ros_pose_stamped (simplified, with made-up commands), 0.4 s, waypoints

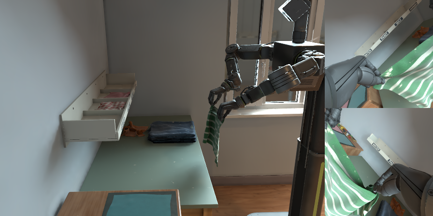R 466 -124 350, 32 10 -94, 90 29 33, 0, tips 12 34 105, 15 44 106, 2 43 106, -11 39 102, -23 39 91. L 466 128 351, 32 -5 -95, -93 16 -33, 0, tips 12 -33 106, 14 -44 106, 4 -42 105, -11 -39 103, -24 -40 92. Base. Camera 767 1519 867, 0 -95 -31, -100 1 -2
right_pose: {position: {x: 0.4660, y: -0.1241, z: 0.3502}, orientation: {x: 0.581, y: 0.796, z: 0.138, w: 0.099}}
right_gripper: {position: 0.0000}
right_thumb: {thumb_x: 0.0121, thumb_y: 0.0339, thumb_z: 0.1048}
right_index: {index_x: 0.0147, index_y: 0.0439, index_z: 0.1057}
right_middle: {middle_x: 0.0022, middle_y: 0.0428, middle_z: 0.1057}
right_ring: {ring_x: -0.0110, ring_y: 0.0387, ring_z: 0.1025}
right_little: {little_x: -0.0227, little_y: 0.0394, little_z: 0.0914}
left_pose: {position: {x: 0.4656, y: 0.1279, z: 0.3510}, orientation: {x: -0.637, y: 0.753, z: -0.126, w: 0.107}}
left_gripper: {position: 0.0000}
left_thumb: {thumb_x: 0.0124, thumb_y: -0.0330, thumb_z: 0.1059}
left_index: {index_x: 0.0139, index_y: -0.0436, index_z: 0.1056}
left_middle: {middle_x: 0.0037, middle_y: -0.0418, middle_z: 0.1053}
left_ring: {ring_x: -0.0105, ring_y: -0.0387, ring_z: 0.1025}
left_little: {little_x: -0.0236, little_y: -0.0401, little_z: 0.0919}
base: {forward: 0.0000, left: 0.0000, turn_left: 0.000}

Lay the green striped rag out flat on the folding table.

right_pose: {position: {x: 0.4365, y: -0.1326, z: 0.2417}, orientation: {x: 0.584, y: 0.801, z: 0.105, w: 0.078}}
right_thumb: {thumb_x: 0.0150, thumb_y: 0.0568, thumb_z: 0.0942}
right_index: {index_x: 0.0169, index_y: 0.0306, index_z: 0.1006}
right_middle: {middle_x: 0.0041, middle_y: 0.0361, middle_z: 0.1024}
right_ring: {ring_x: -0.0109, ring_y: 0.0386, ring_z: 0.1024}
right_little: {little_x: -0.0226, little_y: 0.0394, little_z: 0.0914}
left_pose: {position: {x: 0.4359, y: 0.1381, z: 0.2430}, orientation: {x: -0.601, y: 0.789, z: -0.102, w: 0.078}}
left_thumb: {thumb_x: 0.0156, thumb_y: -0.0595, thumb_z: 0.0949}
left_index: {index_x: 0.0164, index_y: -0.0309, index_z: 0.1005}
left_middle: {middle_x: 0.0039, middle_y: -0.0359, middle_z: 0.1025}
left_little: {little_x: -0.0235, little_y: -0.0401, little_z: 0.0919}
base: {forward: -0.0001, left: 0.0001, turn_left: 0.000}
